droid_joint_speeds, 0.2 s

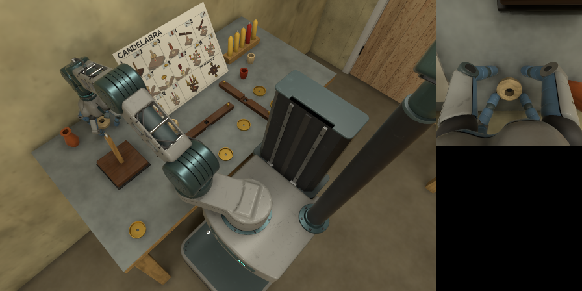R joints 64 22 50 72 0 59 -40, 172 -633 18, 0 0 -100, 71 -71 0, 70, tips 0 -44 158, 44 0 158, 0 45 158, -44 0 158. Torso joints 595. Base. Camera 330 137 938, -37 -36 -86, -71 71 1

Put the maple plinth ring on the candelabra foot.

[0.10, -0.12, 0.21, -0.36, 0.00, 0.15, 0.02, 0.62, 0.000, 0.023, -0.005, -0.029, 0.000, -0.001, 0.000, -0.030, -0.003, 0.023, 0.000, -0.001, 0.000, 0.000, 0.000, 0.00]
